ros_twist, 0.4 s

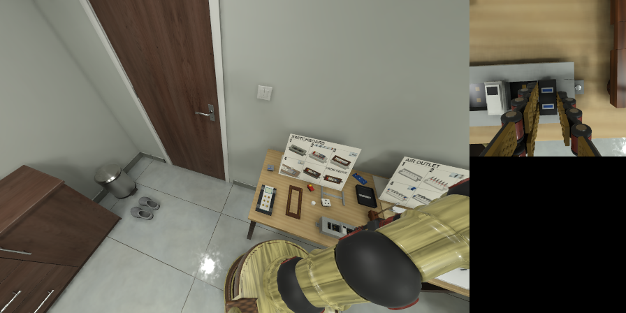R 181 -502 853, 11 -6 -99, -44 -90 0, 22. Base. Camera 49 176 1743, 63 -7 -77, -12 -99 0

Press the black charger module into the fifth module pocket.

twist: {linear: {x: -0.003, y: 0.001, z: -0.023}, angular: {x: 0.00, y: 0.00, z: 0.00}}
gripper: {position: 0.011}
cmd_vel: {linear: {x: 0.000, y: 0.000}, angular: {z: 0.000}}
